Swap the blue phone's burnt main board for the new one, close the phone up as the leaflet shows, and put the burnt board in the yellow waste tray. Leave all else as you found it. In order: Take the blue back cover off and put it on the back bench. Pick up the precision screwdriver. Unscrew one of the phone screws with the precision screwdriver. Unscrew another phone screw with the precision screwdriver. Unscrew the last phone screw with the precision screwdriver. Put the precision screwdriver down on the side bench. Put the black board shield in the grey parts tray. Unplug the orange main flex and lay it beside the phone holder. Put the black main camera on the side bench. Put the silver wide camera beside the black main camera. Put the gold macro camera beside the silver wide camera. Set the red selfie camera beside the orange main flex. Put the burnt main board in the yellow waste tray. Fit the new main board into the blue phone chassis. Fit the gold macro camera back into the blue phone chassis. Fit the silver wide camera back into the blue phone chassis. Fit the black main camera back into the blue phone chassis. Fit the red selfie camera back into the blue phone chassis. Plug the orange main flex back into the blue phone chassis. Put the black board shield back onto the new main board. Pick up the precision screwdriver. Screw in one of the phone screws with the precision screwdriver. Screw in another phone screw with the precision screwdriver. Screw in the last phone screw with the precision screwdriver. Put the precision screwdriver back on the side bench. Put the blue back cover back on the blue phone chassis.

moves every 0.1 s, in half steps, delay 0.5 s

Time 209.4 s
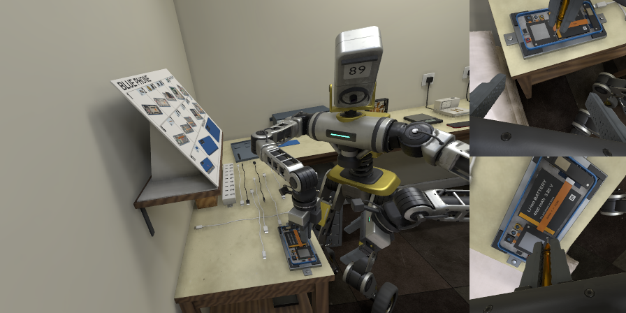C524 R532640387500600500553500585009e511582456 L556638374445579528546500589108e658602355

R500502500500396500500
R500502500500396500500
R500502500500394500500
R500500500500394500500
R499500498500396500500
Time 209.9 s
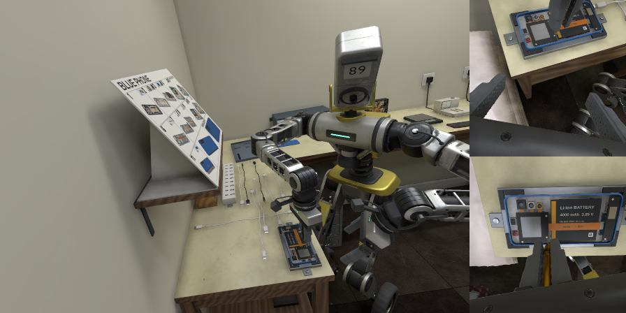C524 R532640387500600500456500590009e510583456 L556638374445579528546500589108e658602355

R499500498500396500500
R500500500500394500500
R500500500500394500500
R500500500500394500500
R500500500500394500500
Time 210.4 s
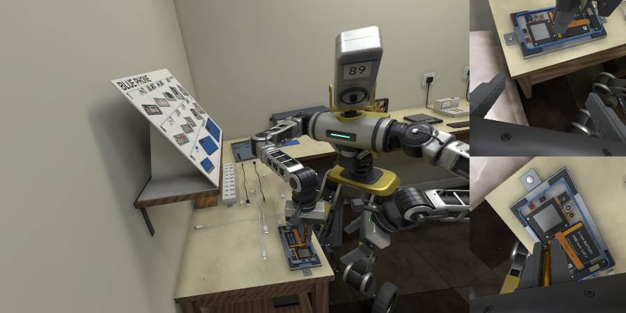C524 R531641387500600500401500511009e511584456 L556638374445579528546500589108e658602355

R500500500500396500500
R500500500500396500500
R500500500500394500500
R500500500500394500500
R499500498500394500500
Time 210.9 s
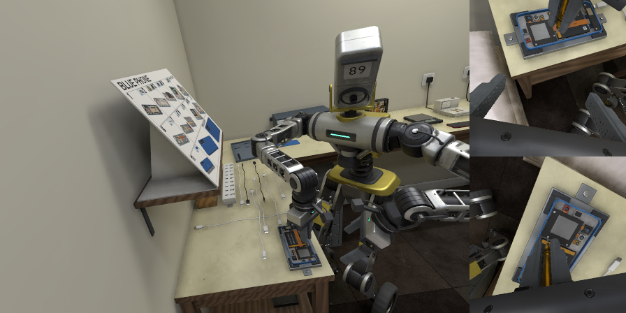C524 R531641387500600500439500421009e510584456 L556638374445579528546500589108e658602355

R499500498500396500500
R500500500500396500500
R500500500500394500500
R502500499502394499500
R502500499502394499500
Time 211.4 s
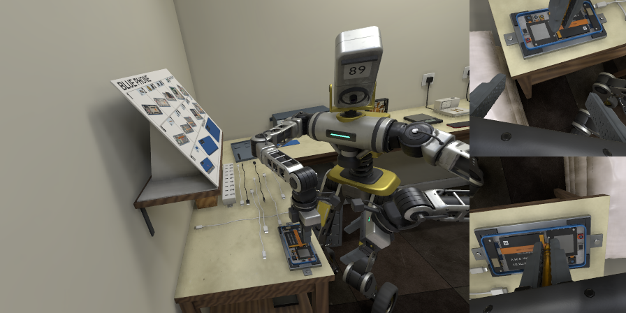C524 R531641387499600500534500406009e510585456 L556638374445579528546500589108e658602355

R500500500500402500500
R500500500500440500500
R500500500500480500500
hold
hold
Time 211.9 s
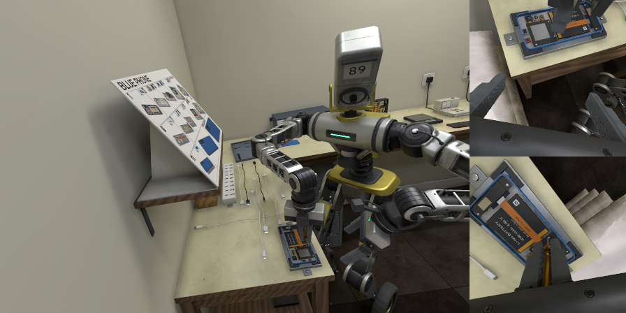C524 R531641386500600500598500479009e511585456 L556638374445579528546500589108e658602355

R501498502500500500500
R500496500
R502496499
R502496499
hold
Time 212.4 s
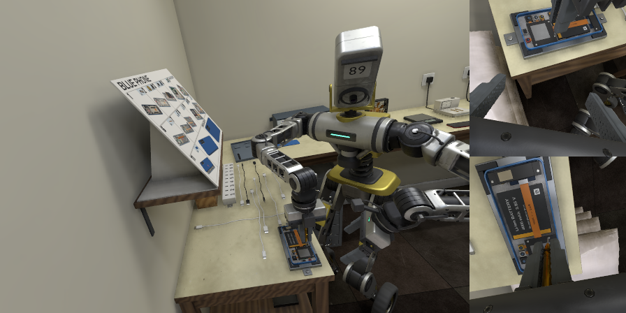C524 R531641386500600500600500506009e510585456 L556638374445579528546500589108e658602355

R503500501500506500500
R503500501500542500500
R500500500500582500500
R500500500500600500500
R500500500500602500500
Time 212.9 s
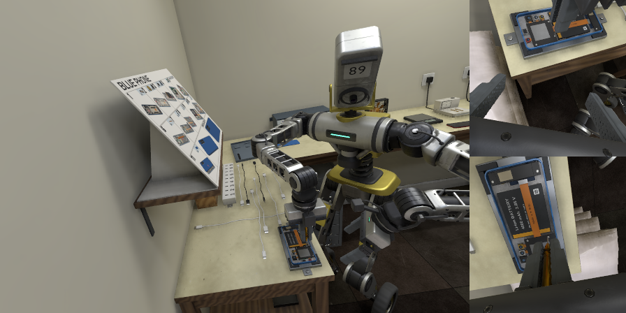C524 R532640386500600500600500506009e511585456 L556638374445579528546500589108e658602355

R500498500500602500500
R500498500500602500500
R500500500500602500500
R500502500500602500500
R500502500500602500500
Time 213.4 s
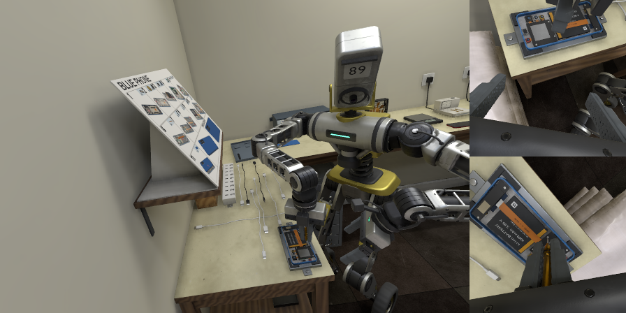C524 R532640387500600500579500439009e511584456 L556638374445579528546500589108e658602355

R500500500500602500500
R502498499498602501500
R500500500498602501500
R498500501500602500500
R500500500500602500500
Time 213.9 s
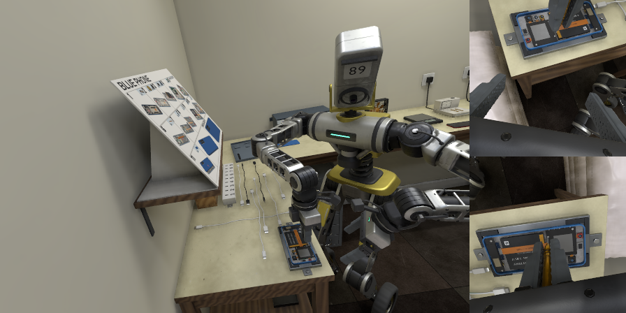C524 R532640387500600500493500400009e511584455 L556638374445579528546500589108e658602355

R500500500500602500500
R500500500500602500500
R497500499500602500500
R500500500500602500500
R500500500500602500500
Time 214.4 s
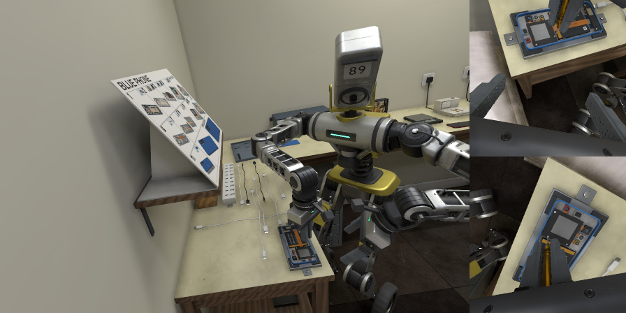C524 R532640387500600500413500450009e511584456 L556638374445579528546500589108e658602355

R500500500500602500500
R500498500500602500500
R501498502500602500500
R501500502500602500500
R500500500500602500500
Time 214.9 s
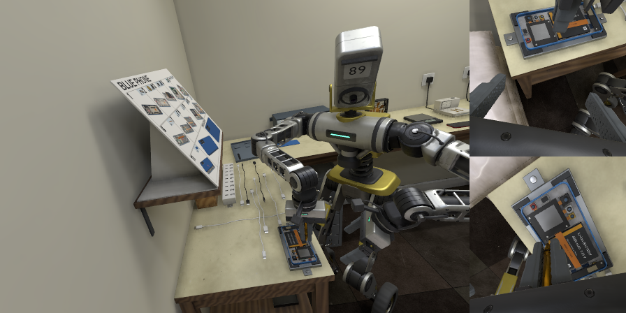C524 R532640387500600500410500545009e511583456 L556638374445579528546500589108e658602355

R499500498500602500500
R500500500500594500500
R500500500500558500500
R500500500500520500500
hold
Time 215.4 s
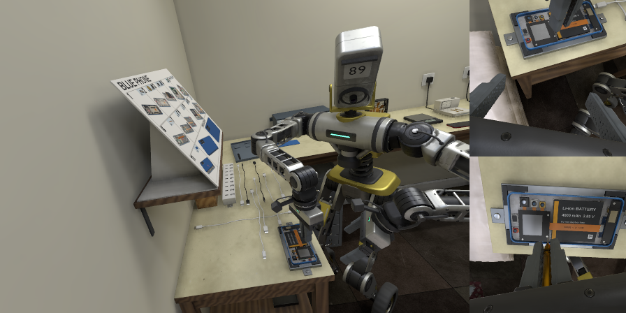C524 R532640387500600500487500599009e511582456 L556638374445579528546500589108e658602355

hold
hold
R500502500
hold
R500502500
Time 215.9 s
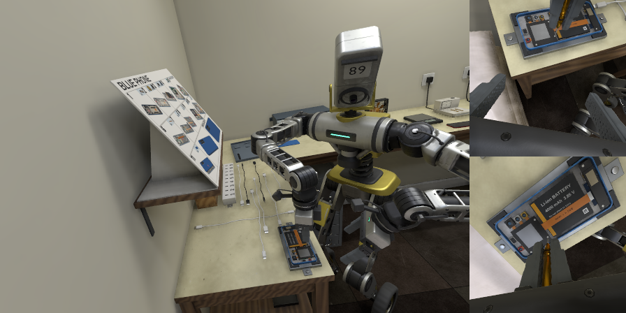C524 R532640387500600500533500595009e511582456 L556638374445579528546500589108e658602355

R500502500
hold
hold
hold
hold
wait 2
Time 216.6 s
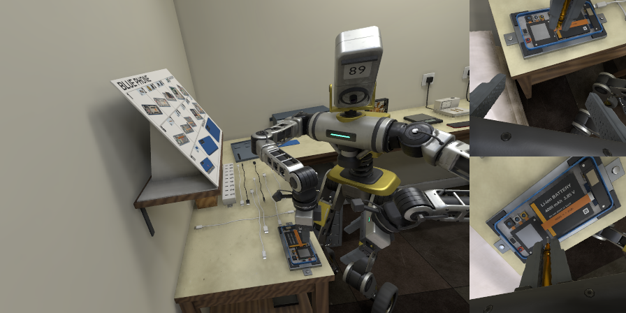C524 R532640387500600500532500595009e511582456 L556638374445579528546500589108e658602355

hold
hold
hold
R500498500
R500496500
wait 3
R500502500
R499504498
hold
R500502500
R500502500
R500504500500494500500
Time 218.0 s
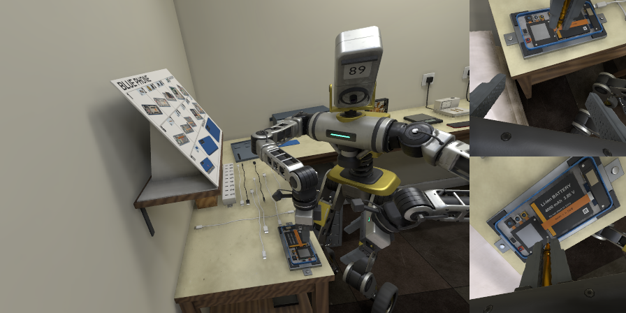C524 R532640387500600500532500595009e511582456 L556638374445579528546500589108e658602355

R500504500500458500500
R501504502500418500500
R501504502500400500500
R502504499500404500500
R500504500502440499500
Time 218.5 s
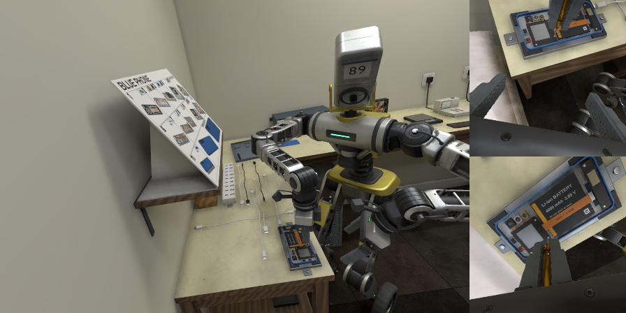C524 R532640386500600500531500595009e511582456 L556638374445579528546500589108e658602355

hold
R501504502500496500500
hold
hold
R500502500
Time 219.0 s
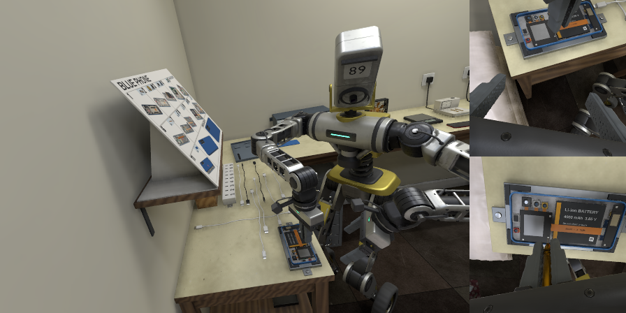C524 R532640386500600500457500590009e511583455 L556638374445579528546500589108e658602355

R500500500
hold
R500498500
R500496500
hold
R500498500
hold
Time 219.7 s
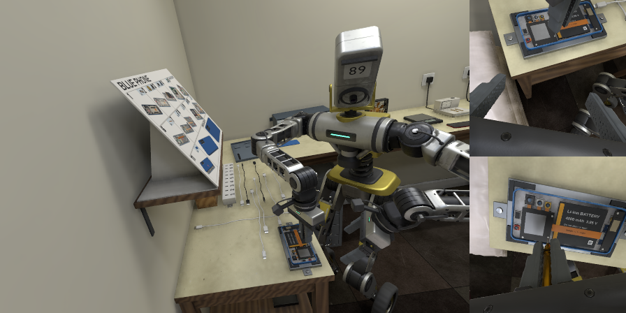C524 R532640386500600500456500590009e511583456 L556638374445579528546500589108e658602355

hold
R498498501500516500500
R496498502500530500500
R496500500500534500500
R495500498500534500500
R493500499500534500500
R491500500500534500500
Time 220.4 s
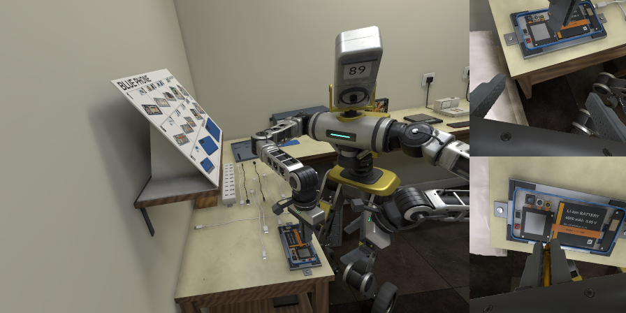C524 R532640386500600500458500591009e511582456 L556638374445579528546500589108e658602355

R491500500500536500500
R491500500500536500500
R490500498500534500500
R488500499500534500500
R489500501500534500500
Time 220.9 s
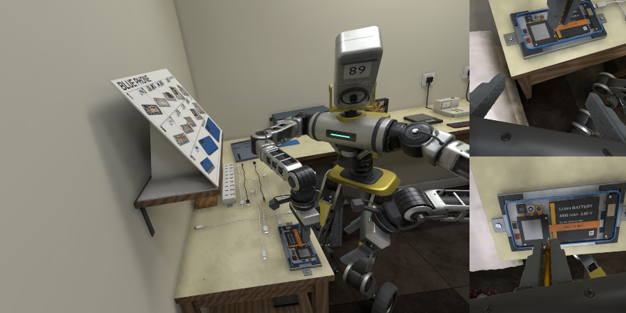C524 R530640386500600500489500599009e510582456 L556638374445579528546500589108e658602355

R489500501500534500500
R490502498500534500500
R490502498500534500500
R491502500500534500500
R491502500500534500500
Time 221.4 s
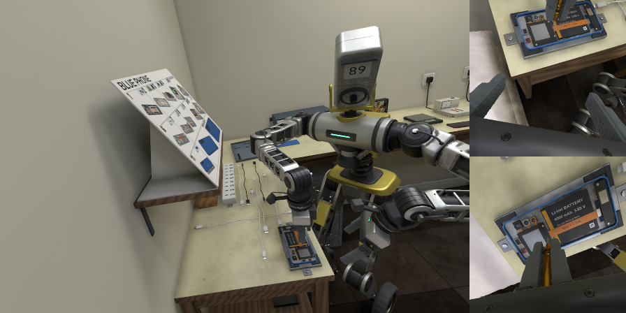C524 R527640386500600500523500597009e510582457 L556638374445579528546500589108e658602355

R493502499500534500500
R496502500500534500500
R496500500500534500500
R496500500500532500500
R498500501500520500500
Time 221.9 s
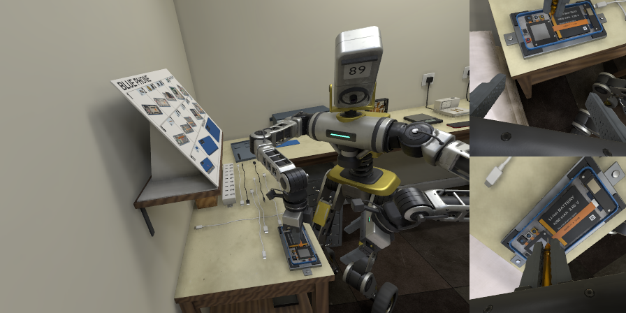C524 R524640386500600500557500582009e509582457 L556638374445579528546500589108e658602355

R500500500
hold
hold
R502502499
hold
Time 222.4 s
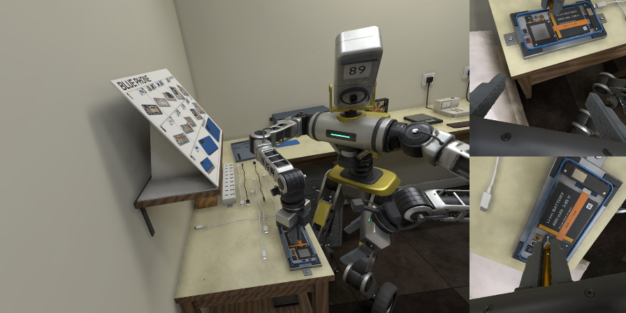C524 R523640386500600500577500563009e509582457 L556638374445579528546500589108e658602355

hold
hold
hold
R500502500
R500506500
R500508500500492500500
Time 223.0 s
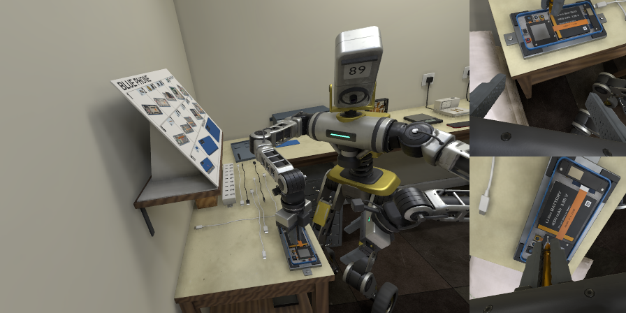C524 R523641386500600500578500563009e509582457 L556638374445579528546500589108e658602355

R500508500500456500500
R500508500502416499500
R500508500502400499500
R500510500500396500500
R500510500500394500500
R500510500500396500500
R500510500500396500500
R500510500500394500500
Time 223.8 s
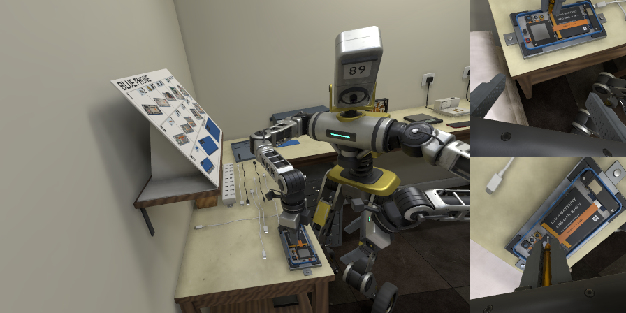C524 R523641386500600500536500593009e510583457 L556638374445579528546500589108e658602355

R500510500500394500500
R500510500500396500500
R498510501500396500500
R498510501500396500500
R500510500500396500500
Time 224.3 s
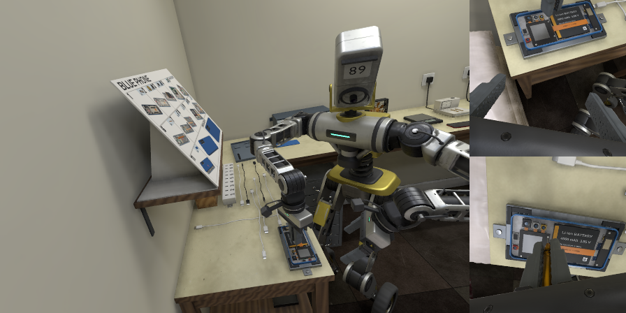C524 R524641386500600500441500581009e509583457 L556638374445579528546500589108e658602355

R500510500500394500500
R500510500500394500500
R500510500500396500500
R500510500500396500500
R500510500500394500500
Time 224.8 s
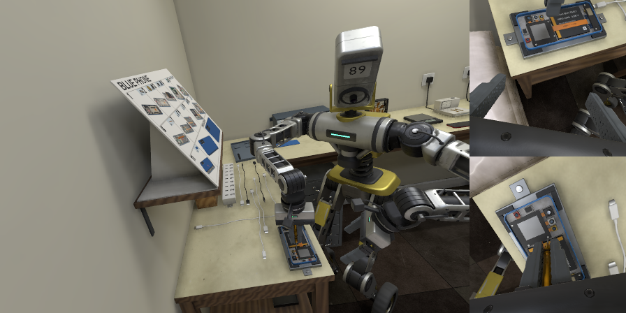C524 R523641386500600500400500495009e509584457 L556638374445579528546500589108e658602355

R499510498502394499500
R499510498502396499500
R500510500500396500500
R500510500500396500500
R500510500500394500500
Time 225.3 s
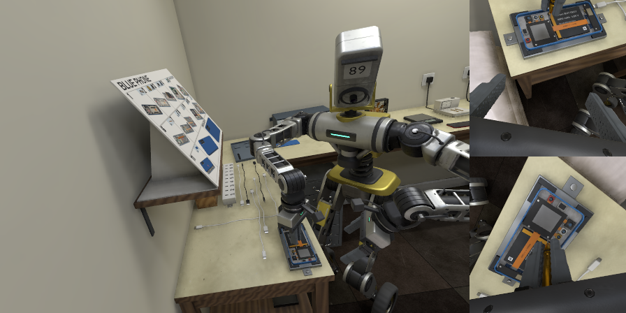C524 R523641386500600500450499413009e509584457 L556638374445579528546500589108e658602355

R500510500500394500500
R500510500500396500500
R499510498502396499500
R500510500502394499500
R500510500500402500500
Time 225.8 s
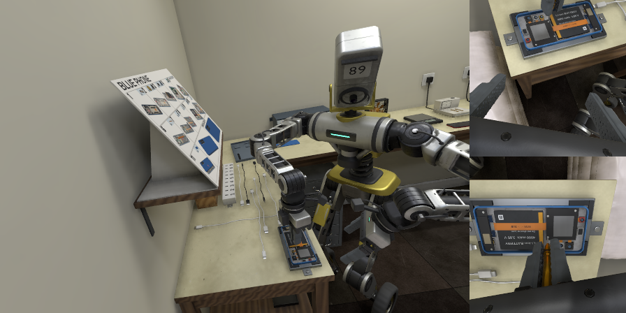C524 R523641386499600500546500411009e509585457 L556638374445579528546500589108e658602355

R500510500500440500500
hold
R500510500500496500500
hold
hold
